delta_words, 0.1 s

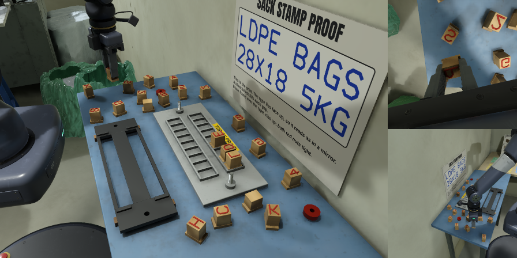R -245 376 814, -1 100 1, 65 1 -76, 25. Camera 460, 0 59 81, 100 1 0

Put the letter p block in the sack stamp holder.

R right 42 up 3 near 39 cw 15 close 11
